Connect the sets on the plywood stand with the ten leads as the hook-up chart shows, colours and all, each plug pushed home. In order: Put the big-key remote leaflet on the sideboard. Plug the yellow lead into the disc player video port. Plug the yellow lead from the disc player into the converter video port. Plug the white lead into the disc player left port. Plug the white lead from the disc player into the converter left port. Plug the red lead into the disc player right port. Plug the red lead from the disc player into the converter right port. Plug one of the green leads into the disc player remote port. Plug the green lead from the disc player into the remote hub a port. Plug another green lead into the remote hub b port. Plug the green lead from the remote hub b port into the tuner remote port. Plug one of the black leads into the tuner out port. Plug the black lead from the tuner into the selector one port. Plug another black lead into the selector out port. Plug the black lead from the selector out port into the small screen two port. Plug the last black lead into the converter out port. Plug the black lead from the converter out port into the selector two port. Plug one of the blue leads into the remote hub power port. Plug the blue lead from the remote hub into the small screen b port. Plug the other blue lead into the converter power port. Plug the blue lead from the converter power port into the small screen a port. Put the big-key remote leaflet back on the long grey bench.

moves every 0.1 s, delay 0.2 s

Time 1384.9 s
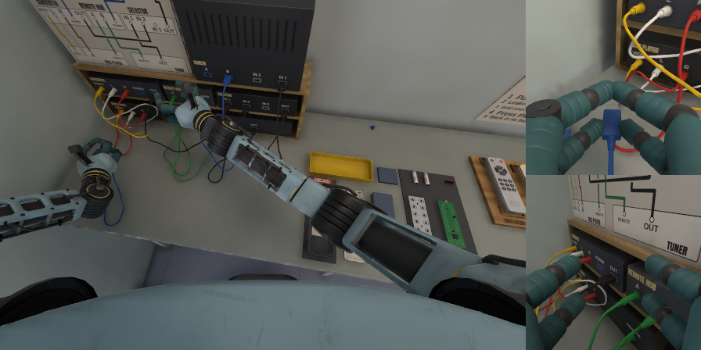C560 R439600368426503568568501574049t519467631i519533631m481533631r481467631e538597279 L379630347461520590592502540000t519504629i519495630m481485631r481512630e377561253 E500560

L536457495507515502500
L538457496506516501500
L538459498506516501500
L533464501506516501500
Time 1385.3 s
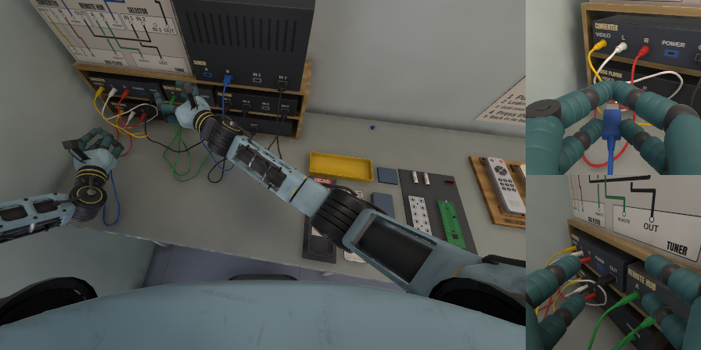C560 R439600368426503568568501574049t519467631i519533631m481533631r481467631e538597279 L391616345477511597597502523000t519504629i519495630m481485631r481512630e374556244 E500560

L527468506505516501500
L520472514502516501500
L514477523499517501500
L510481532495517501500
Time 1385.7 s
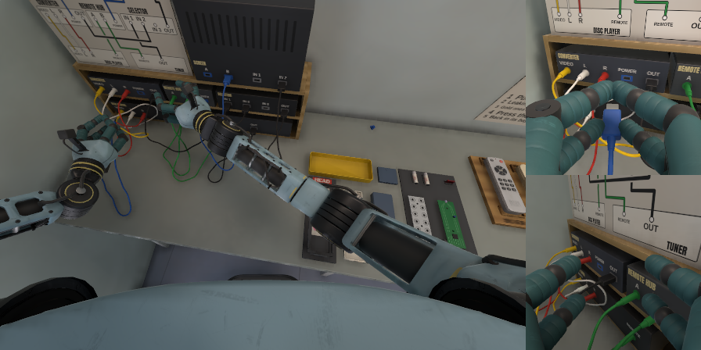C560 R439600368427503568568501574049t519467631i519533631m481533631r481467631e538597279 L401605347493506600600502507000t519504629i519495630m481485631r481512630e373553240 E500560

L507487537493516501500
L505493539491513501500
L502501539490509501500
L495509540489505501500
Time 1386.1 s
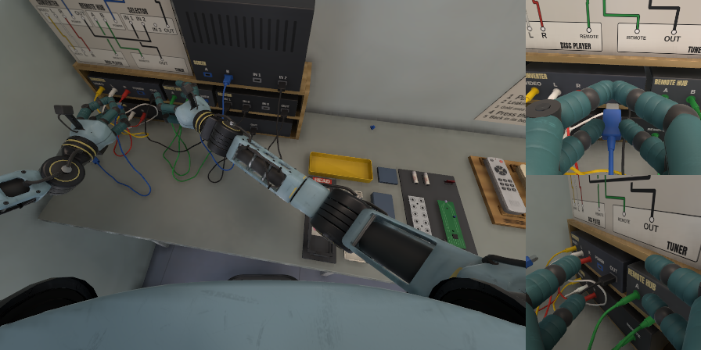C560 R439600368427503568568501573049t519467631i519533631m481533631r481467631e538597279 L404601357509511599600503491000t519504629i519495630m481485631r481512630e374553241 E500560

L489516540489502501500
L487520539489501501500e510508536
L489522535490500501500e511507536
L494520531491499502500
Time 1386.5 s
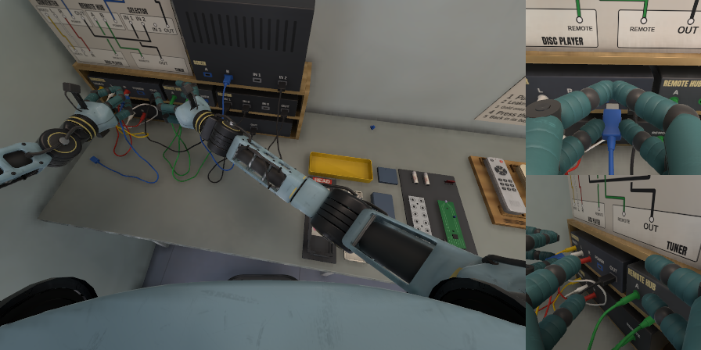C560 R439600368427503568568501573049t519467631i519533631m481533631r481467631e538597279 L402604369515522596599502484000t519504629i519495630m481485631r481512630e375555250 E500560

L498517527492498502500
L501514523494498502500
L503511518495498501500
L503507513
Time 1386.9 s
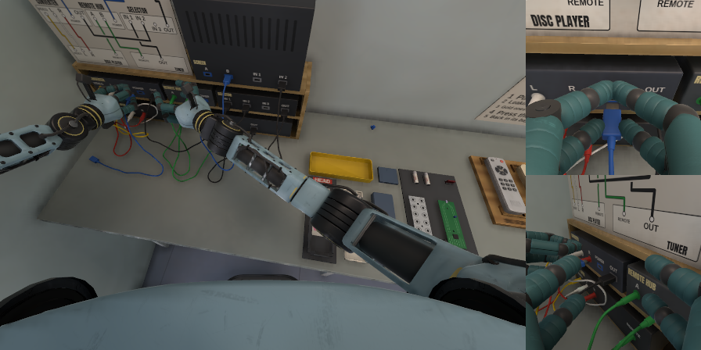C560 R439599368427503568568501573049t519467631i519533631m481533631r481467631e538597279 L400611380514532594599502484000t519504629i519495630m481485631r481512630e379557262 E500560

L503503509
hold
L502500501499500501500
hold
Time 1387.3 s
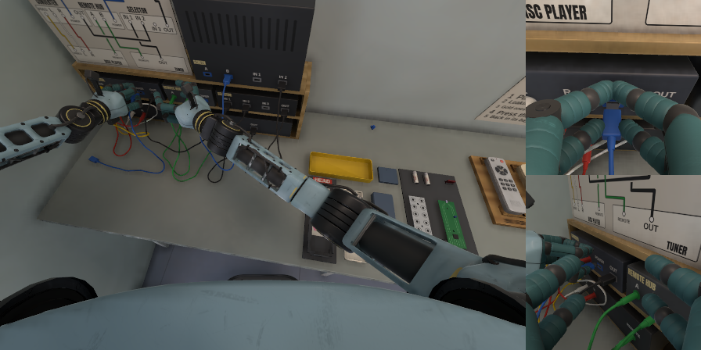C560 R439599368427503568568501573049t519467631i519533631m481533631r481467631e538597279 L400613384513535593599502485000t519504629i519495630m481485631r481512630e381557266 E500560

hold
hold
hold
hold
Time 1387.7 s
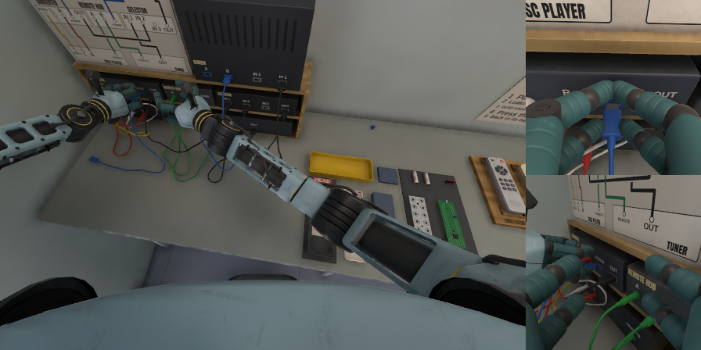C560 R439599368427503568568501573049t519467631i519533631m481533631r481467631e538597279 L400614384513536593599502485000t519504629i519495630m481485631r481512630e381556267 E500560

hold
L502498498
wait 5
L502499500
L502500500
L502501501
hold
L502501500501500500500
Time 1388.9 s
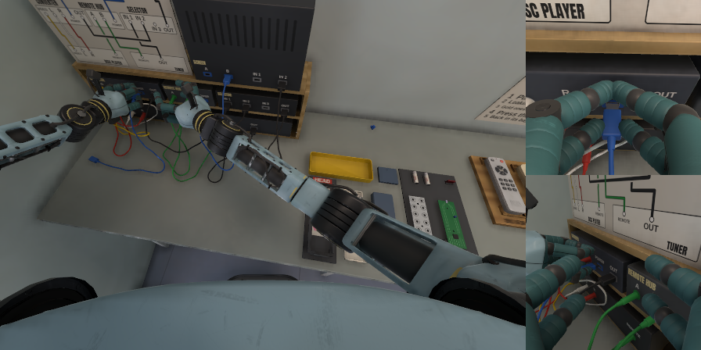C560 R439599368427503568568501573049t519467631i519533631m481533631r481467631e538597279 L400614384513536593599502485000t519504629i519495630m481485631r481512630e381556267 E500560

L502501500
L502501500
L502501500
hold
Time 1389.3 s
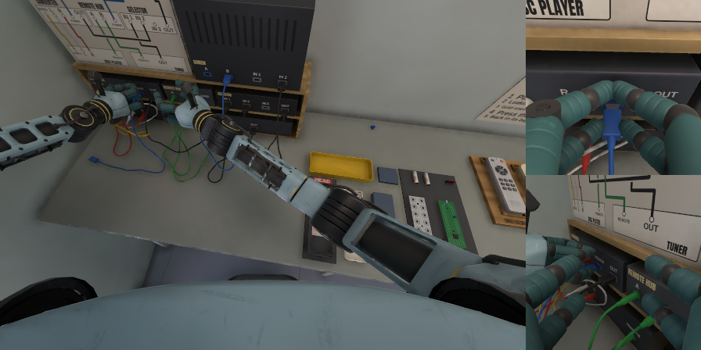C560 R439599368427503568568501573049t519467631i519533631m481533631r481467631e538597279 L400615385513535593599502485000t519504629i519495630m481485631r481512630e382558267 E500560

hold
hold
hold
L501499499
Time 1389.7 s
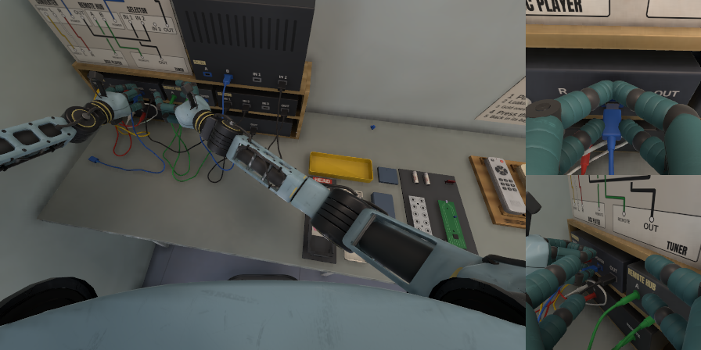C560 R439599368427503568568501573049t519467631i519533631m481533631r481467631e538597279 L400615385513535593599502485000t519504629i519495630m481485631r481512630e382558268 E500560

L501499500
hold
L501498500
hold
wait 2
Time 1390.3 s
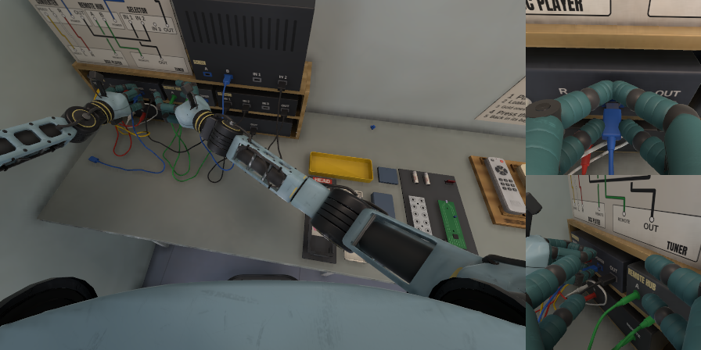C560 R439599368427503568568501573049t519467631i519533631m481533631r481467631e538597279 L400615385513535593599502485000t519504629i519495630m481485631r481512630e382559268 E500560

hold
L502498500
hold
hold
L501499500
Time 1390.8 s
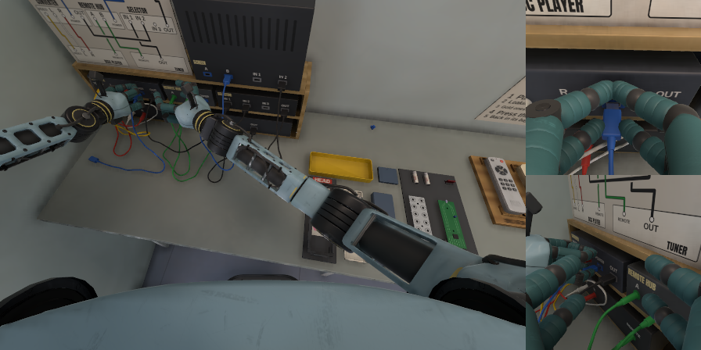C560 R439599368427503568568501573049t519467631i519533631m481533631r481467631e538597279 L400615385513535593599502485000t519504629i519495630m481485631r481512630e382559268 E500560

hold
hold
hold
L502499500
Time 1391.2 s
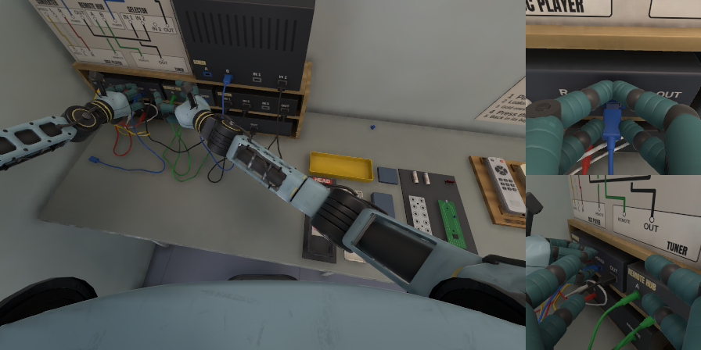C560 R439599368427503568568501573049t519467631i519533631m481533631r481467631e538597279 L400615386513535593599502485000t519504629i519495630m481485631r481512630e382559268 E500560

hold
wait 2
L503498500
hold
hold
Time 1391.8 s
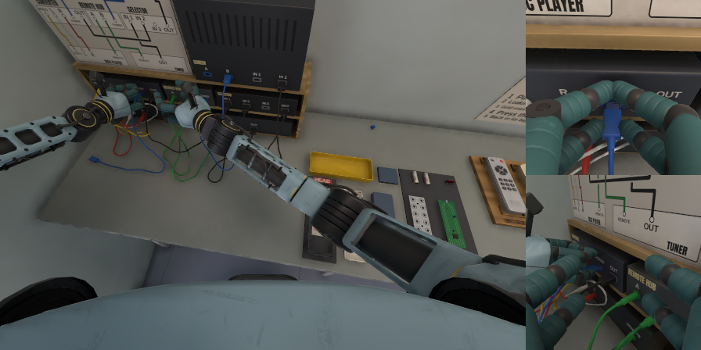C560 R439599368427503568568501573049t519467631i519533631m481533631r481467631e538597279 L400615386513535593599502485000t519504629i519495630m481485631r481512630e382559268 E500560

L502498500
hold
hold
hold
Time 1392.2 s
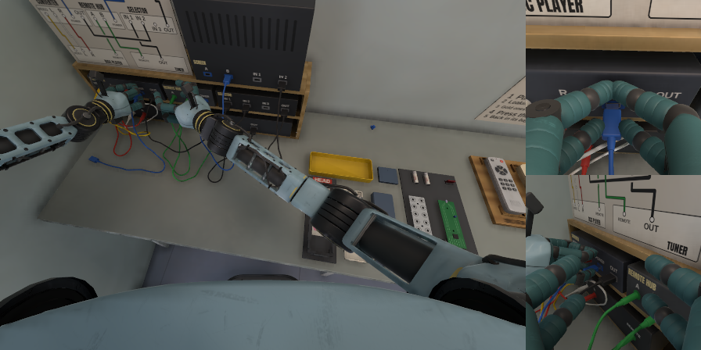C560 R439599368427503568568501573049t519467631i519533631m481533631r481467631e538597279 L400615386513535593599502485000t519504629i519495630m481485631r481512630e383559268 E500560

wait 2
L502499500501500500500
L502499500502500500500
L502499501503500500500
L502499501503500500500
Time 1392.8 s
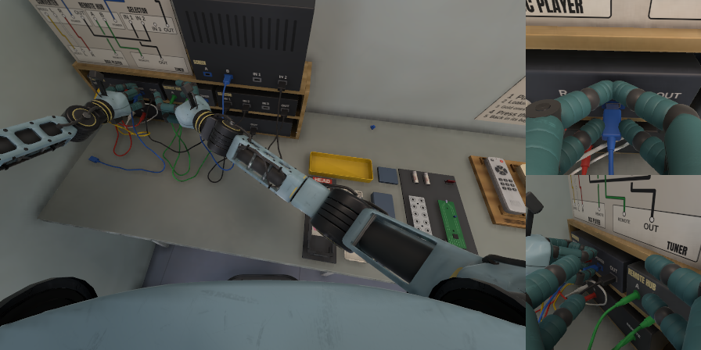C560 R439599368427503568568501573049t519467631i519533631m481533631r481467631e538597279 L400615386513535593599502485000t519504629i519495630m481485631r481512630e382559268 E500560

L502499501503500499500
L502499501503500499500
L503499501504500499500
L503498501504500500500
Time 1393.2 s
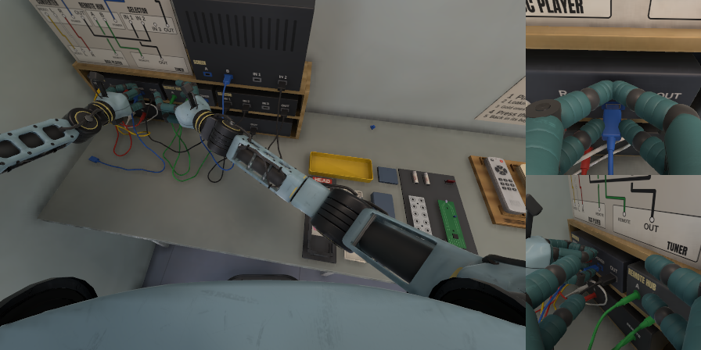C560 R439599368427503568568501573049t519467631i519533631m481533631r481467631e538597279 L400615386513532594599502485000t519504629i519495630m481485631r481512630e383561268 E500560

Lr500468480
L503498501502500500500
L503498502
hold
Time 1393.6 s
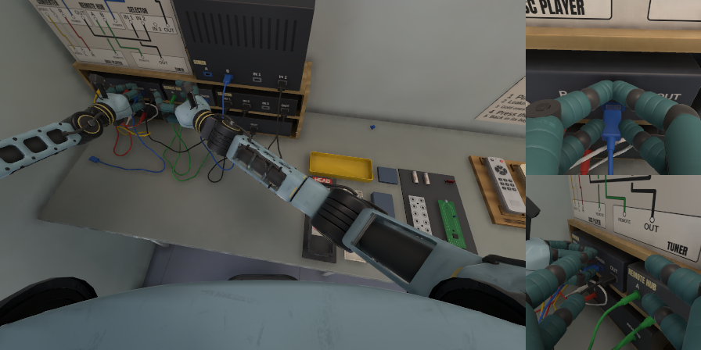C560 R439599368427503568568501573049t519467631i519533631m481533631r481467631e538597280 L400615386513530595599502485000t519504629i519495630m481485631r481512630e383563268 E500560

hold
hold
hold
hold
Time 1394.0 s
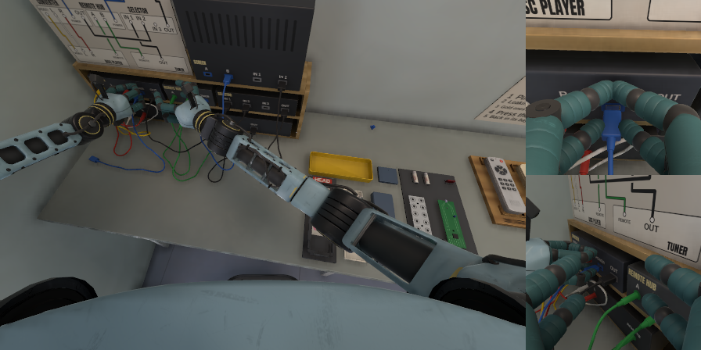C560 R439599368427503568568501573049t519467631i519533631m481533631r481467631e538597280 L400615386514529595599502485000t519504629i519495630m481485631r481512630e383563268 E500560

L502498501502500500500
L502499502504500500500
L502499502506500499500
L502499502507500499500
L503499502507500499500
L503499502507499499500
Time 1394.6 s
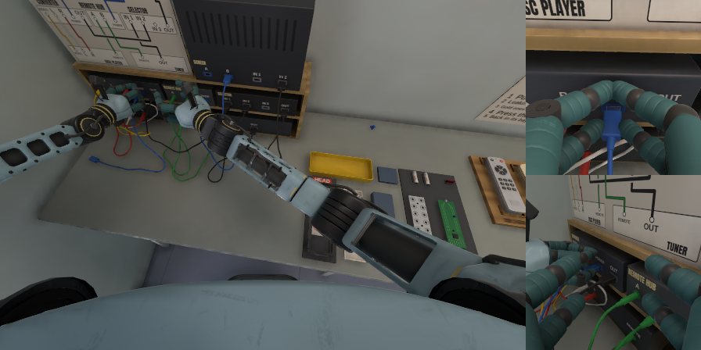C560 R439599368427503568568501573049t519467631i519533631m481533631r481467631e538597280 L400615386514527595599502485000t519504629i519495630m481485631r481512630e383564267 E500560

L503499502507500499500
L503499502507500499500
L503498503506500499500
hold
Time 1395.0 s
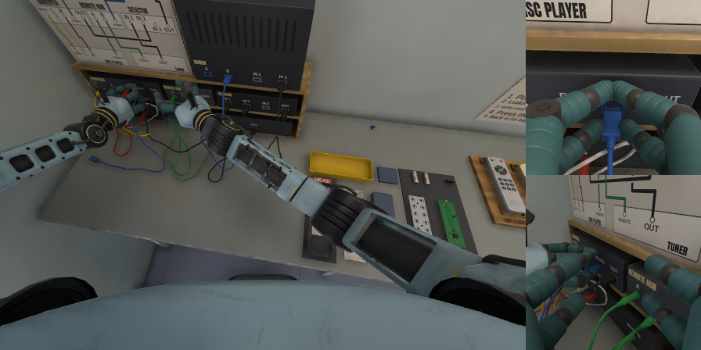C560 R439599369427503568568501573049t519467631i519533631m481533631r481467631e538597280 L400615387514520597599502486000t519504629i519495630m481485631r481512630e384566267 E500560

L503498503503500500500
hold
hold
hold
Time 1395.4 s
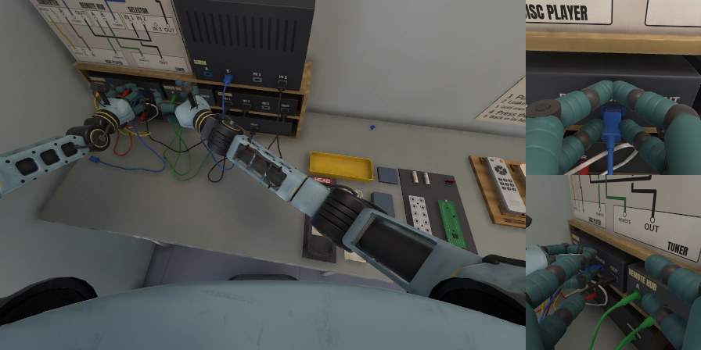C560 R439599369427503568568501573049t519467631i519533631m481533631r481467631e538597280 L401615387514516598599502486000t519504629i519495630m481485631r481512630e384567268 E500560

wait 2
Lt500479486i500532475m500537476r500465477
L503498504502500500500t500478486i500533475m500538475r500465476
L502498505503500500500
hold
L503499504504500499500
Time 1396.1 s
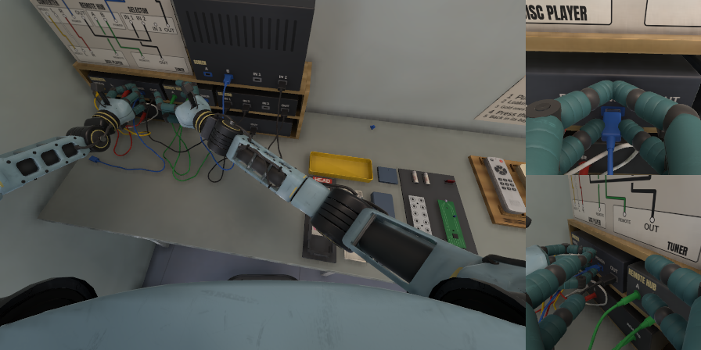C560 R439599369427503568568501573049t519467631i519533631m481533631r481467631e538597280 L401615387514515598599502486000t519504629i519495630m481486631r481512630e384567268 E500560

hold
L503499505504500499500
L503498504504500500500
hold
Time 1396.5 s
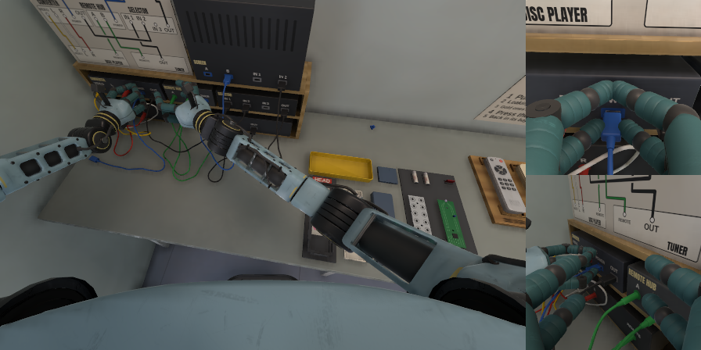C560 R439599369427503568568501573049t519467631i519533631m481533631r481467631e538597280 L401616387514513598599502486000t519504629i519495630m481486631r481512630e385568269 E500560

L503497504
hold
L503497505
hold
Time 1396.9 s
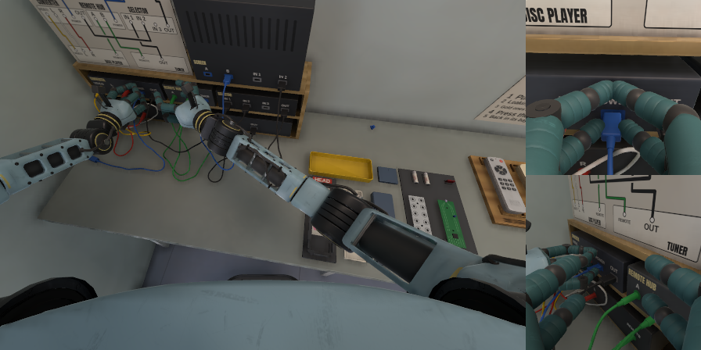C560 R439599369427503568568501573049t519467631i519533631m481533631r481467631e538597280 L401616387514511598599502486000t519504629i519495630m481486631r481512630e385568269 E500560

L503498505
hold
hold
hold
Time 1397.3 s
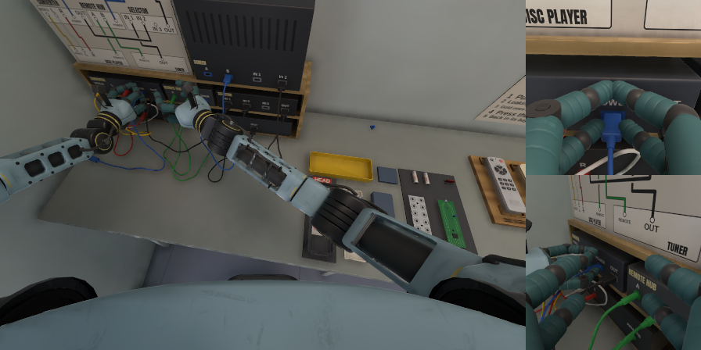C560 R439599369427503568568501573049t519467631i519533631m481533631r481467631e538597280 L401615388514511598599502486000t519504629i519495630m481486631r481512630e385568269 E500560

L502499500501500500500
hold
L502498500
L502498499
L502498498
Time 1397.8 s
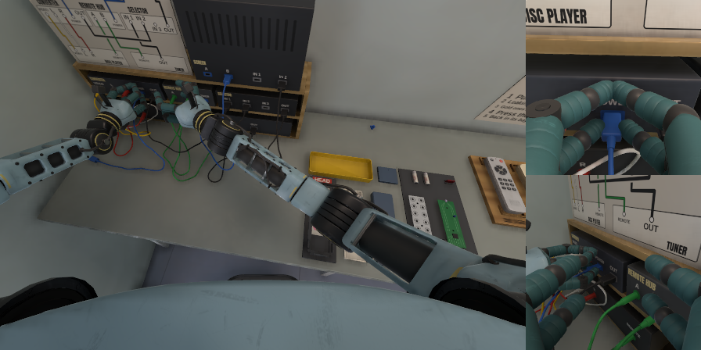C560 R439599369427503568568501573049t519467631i519533631m481533631r481467631e538597280 L401615387514511598599502486000t519504629i519495630m481486631r481512630e385568269 E500560

L502498497
L502498496
hold
hold
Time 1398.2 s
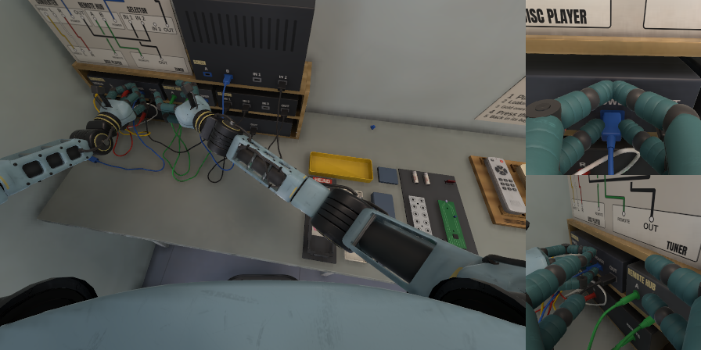C560 R439599368427503568568501573049t519467631i519533631m481533631r481467631e538597279 L401615387514510599599502486000t519504629i519495630m481485631r481512630e385568268 E500560

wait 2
Lt500481488i500530478m500535478r500468479
Lt500494496i500514491m500521490r500482491
Lt500510500i500494499m500502498r500500499
Lt500515502i500486501m500495500r500507501
Li500486502m500495500r500508501
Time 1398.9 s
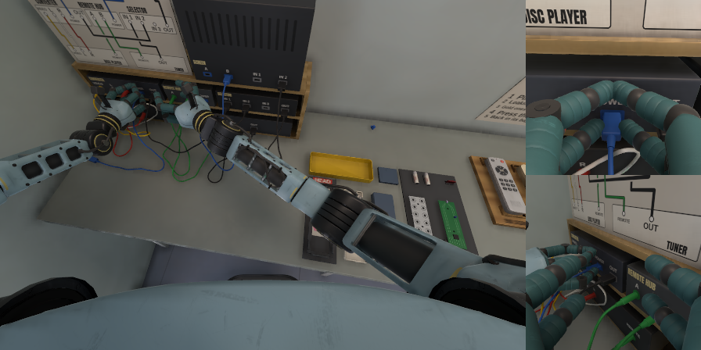C560 R439599368427503568568501573049t519467631i519533631m481533631r481467631e538597279 L401615386514510599599502486000t519506629i519495629m481485631r481512630e385568267 E500560

L501499498m500496500r500508501
Lr500503500
Lm500499500
Lm500501500r500499500
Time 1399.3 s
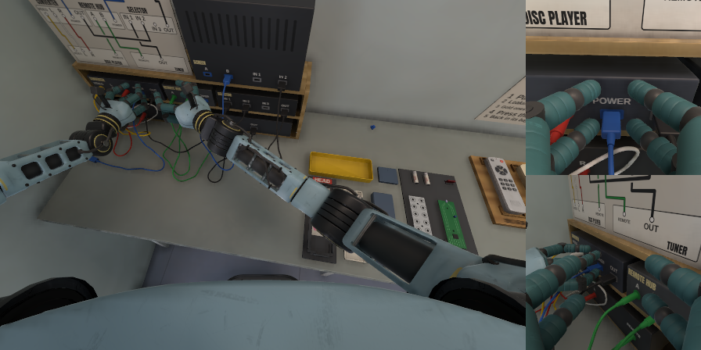C560 R439599368427503568568501573049t519467631i519533631m481533631r481467631e538597279 L401615386514510599599502486021t519519631i519482631m481480631r481520631e384568267 E500560

hold
hold
R508495493 L500497493
R515491487 L499496486
R527486480 L498492476500499500500
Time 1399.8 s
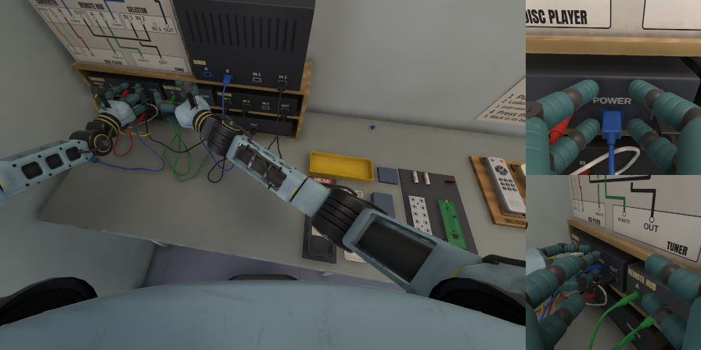C560 R439599368427503568568501573049t519467631i519533631m481533631r481467631e538597279 L401615386514510599599502486023t519519631i519481631m481481631r481520631e384568267 E500560

R536481473 L496488469500497500500
R543476467501498501500 L494483467499493500500
R546474464e559507498 L492480467499490500500m500499500
R546474464501497501500 L491480468498488500500
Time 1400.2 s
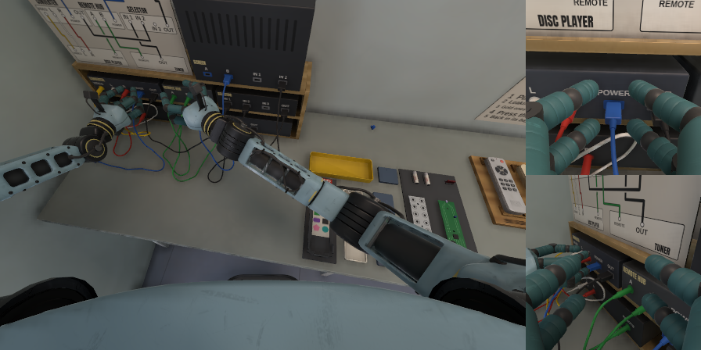C560 R447595362427503568568501573049t519467631i519533631m481533631r481467631e548600279 L399613379512510599599502488023t519520631i519481631m481481631r481520631e381566262 E500560

R546475467501497501500 L490483470498487500500
R544478473501497501500 L490488472497485500500
R543480479501497501500 L489493474497484500500
R541482485501497501500 L489498476497482500500
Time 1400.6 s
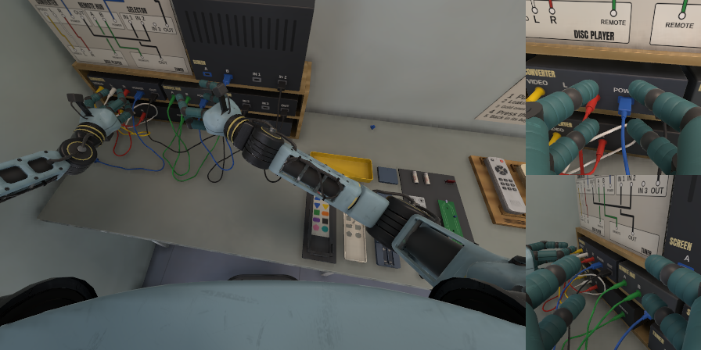C560 R461587352425502566566501575049t519467631i519533631m481533631r481467631e566602278 L396607369499512599600502501023t519520631i519481631m481480631r481520631e376560253 E500560

R539483489501496501500e545483499 L489503478497480500500
R538484492501496501500e543480499 L489507480497479500500
R538486494501496501500e542478498 L488509482497479499500
R537487494501496501500 L487512484497479499500
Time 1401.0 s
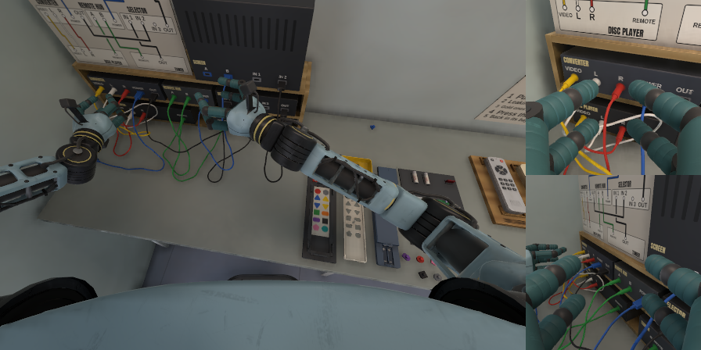C560 R474581347423501563563501577049t519467631i519533631m481533631r481467631e581599277 L392607362479515597598501521023t519520631i519481631m481480631r481520631e375558249 E500560

R535488494 L487514485497479499500
R532489496501497501500 L487514485497479499500
R530490498500497501500 L488514485497479499500
R528492500500496501500 L488515485497479499500
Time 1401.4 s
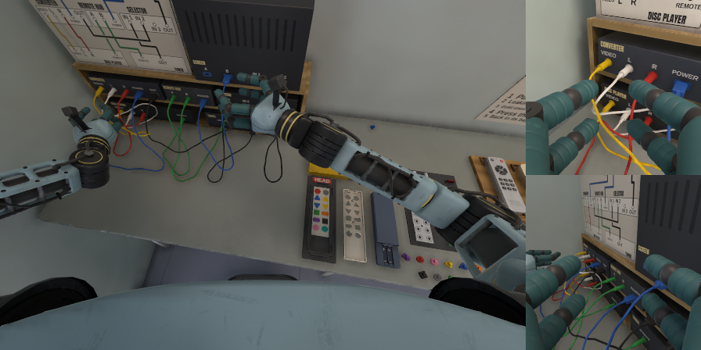C560 R485578345420500561561500580049t519467631i519533631m481533631r481467631e594593275 L386611358459519589591501542023t519520631i519481631m481480631r481520631e375559251 E500560

R527494501501495501500 L488517485498479499500
R526496503501495501500 L486517486498478498500
R526497505501496501500 L485518486498478498500
R525497507501496501500 L484520487498479498500
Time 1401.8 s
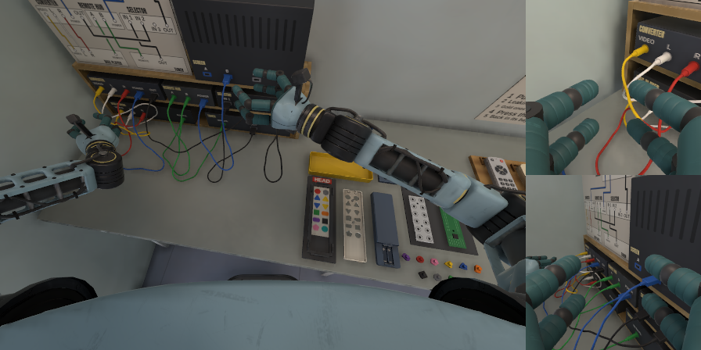C560 R495575345417499556556501583049t519467631i519533631m481533631r481467631e605584273 L381617352438522575577502563023t519520631i519481631m481480631r481520631e378564256 E500560

R524498509500496501500 L484523487498479498500
R522499512500495500500 L483525490498479498500e514515521
R521499515500495500500 L483527493498479498500
R520500520501495501500 L481531496498480497500
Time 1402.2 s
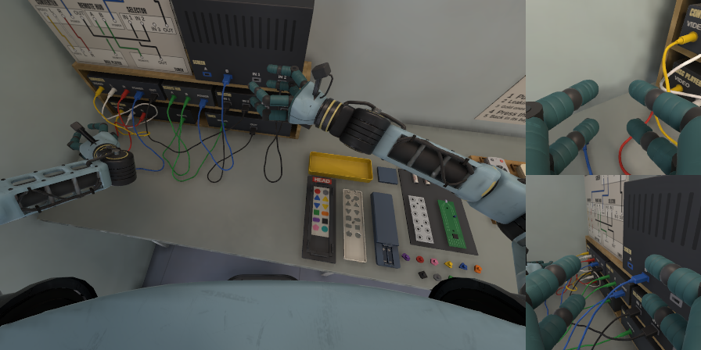C560 R501575348415498553553501585049t519467631i519533631m481533631r481467631e609579272 L376623349425525561563502578023t519520631i519481631m481480631r481520631e380567259 E500560

R519501523501495501500 L479535499498482497500
R516502524501495501500 L479535501498485496500
R512503521501495501500 L482532502498488497500
R507502514 L488522502
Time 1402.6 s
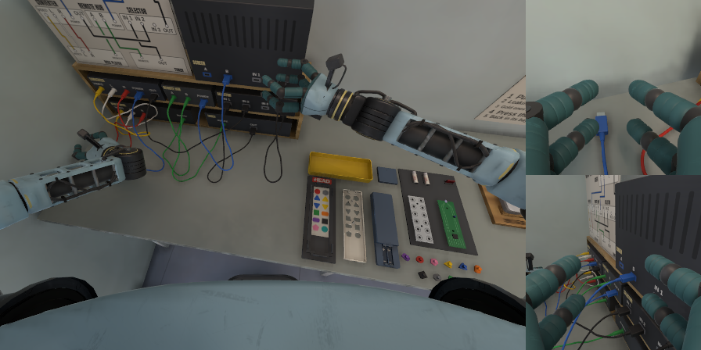C560 R507575354412497548548501588049t519467631i519533631m481533631r481467631e612571274 L369634348414528543545502589023t519520631i519481631m481480631r481520631e385573266 E500560

R504501507
hold
hold
hold
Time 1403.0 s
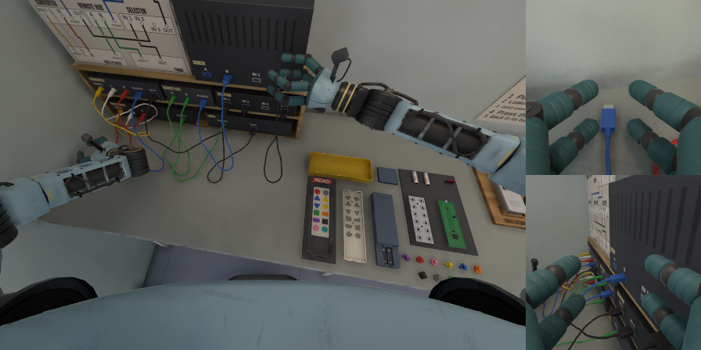C560 R509576359411496545545501590049t519467631i519533631m481533631r481467631e611567277 L365641348412531535538503593023t519520631i519481631m481480631r481520631e390578270 E500560

hold
hold
L500499499
L499500500
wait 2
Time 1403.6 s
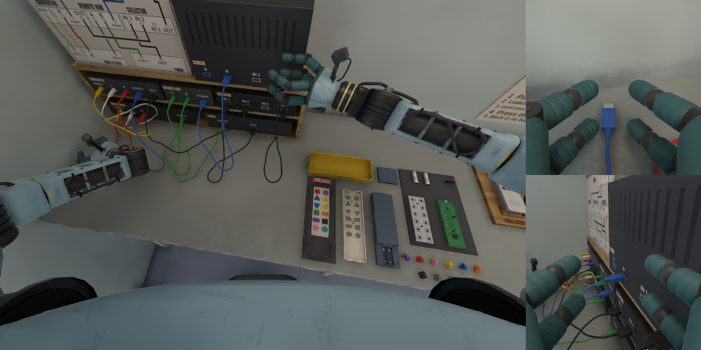C560 R509576359411496545545501589049t519467631i519533631m481533631r481467631e611566277 L364641348412531535538502593023t519520631i519481631m481480631r481520631e390578270 E500560

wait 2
L499499499
L497500499
L495501499
L494502499500500499500
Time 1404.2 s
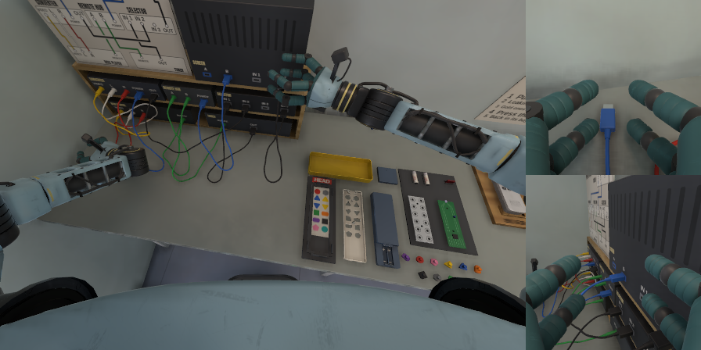C560 R509576359411496545545501589049t519467631i519533631m481533631r481467631e611566277 L364641349412531535538502593023t519520631i519481631m481480631r481520631e390578270 E500560

L494503500
L494503500
L494503500
L494503500
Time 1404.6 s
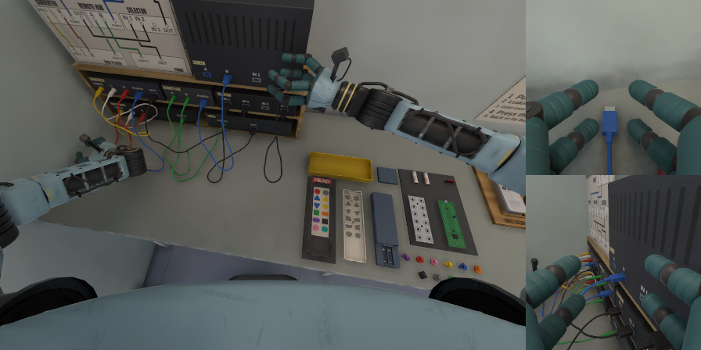C560 R509576359411496545545501589049t519467631i519533631m481533631r481467631e611566277 L362642349412532535538502593023t519520631i519481631m481480631r481520631e390578270 E500560

L495503500500499499500
L495504499m500501500
L496504499
L497505499
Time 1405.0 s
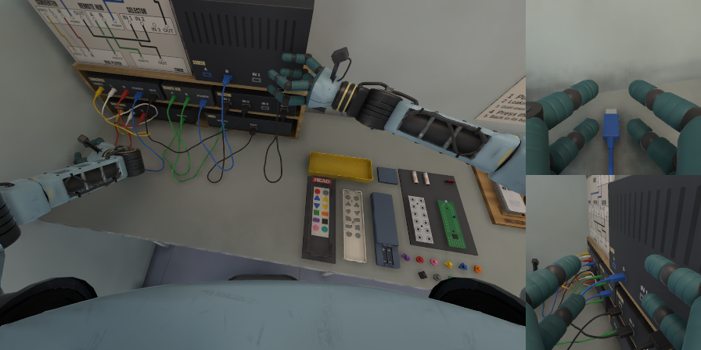C560 R509576359411496545545501589049t519467631i519533631m481533631r481467631e611566277 L360643349412532535538502593023t519520631i519481631m481480631r481520631e390578270 E500560

L497506500
L497506500
L498506500
L499504499
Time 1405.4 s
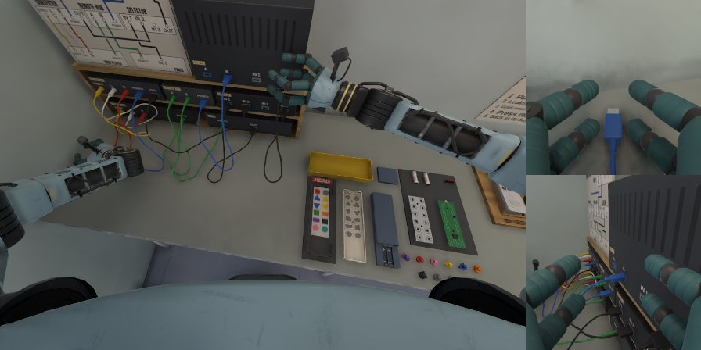C560 R509576359411496545545501589049t519467631i519533631m481533631r481467631e611566277 L359646349412533534537502593023t519520631i519481631m481481631r481520631e391579271 E500560

L500503499
hold
hold
hold
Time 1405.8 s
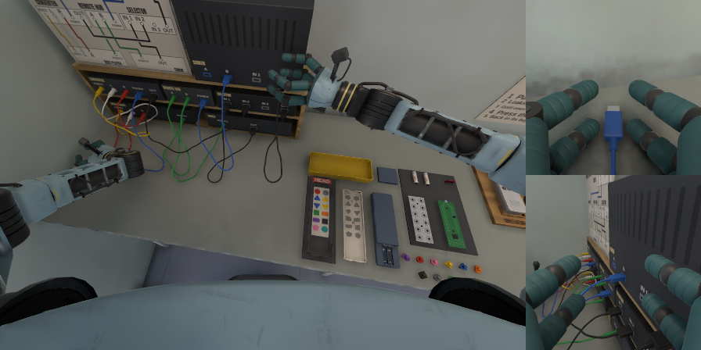C560 R509576359411496545545501589049t519467631i519533631m481533631r481467631e611566277 L358647349412533534537502593023t519520631i519481631m481481631r481520631e392580271 E500560

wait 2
L500500499
L500501499
hold
L501501499
L501501499t500496500i500503500m500503500r500496500
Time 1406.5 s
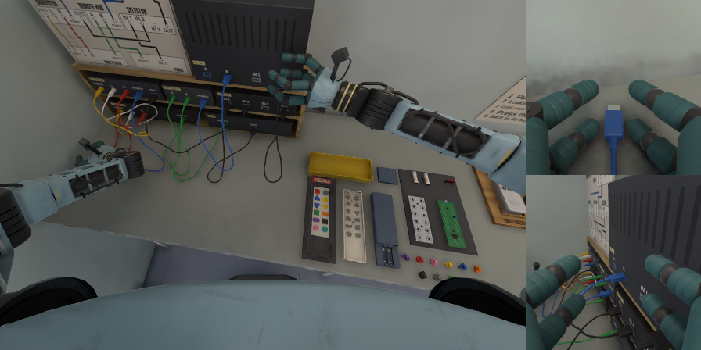C560 R509576359411496545545501589049t519467631i519533631m481533631r481467631e611566277 L358648349412533534537502593023t519520631i519481631m481481631r481520631e392580271 E500560

Lt500494500i500504500m500504500r500495500
Lt500494500i500504500r500495500
Lt500494500i500504500m500505500r500495500
Lt500494500i500504500m500506500r500495500
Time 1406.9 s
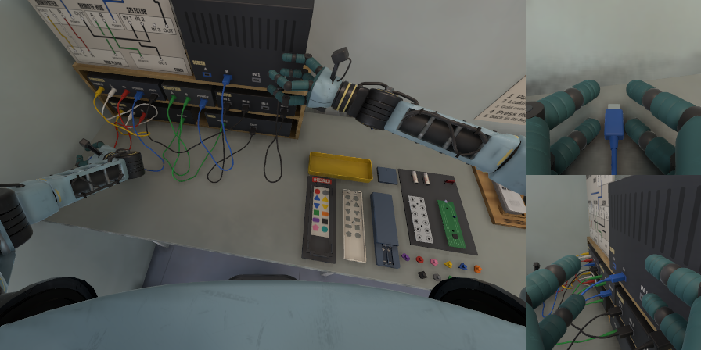C560 R509576359411496545545500589049t519467631i519533631m481533631r481467631e611567277 L358648349412532534537502593018t519516631i519482631m481481631r481517631e392581271 E500560

Lt500494500i500504500r500495500
L500502500t500494499i500504500m500502499r500499499
Lt500495500i500504501
L500501500t500497500i500504500r500500499
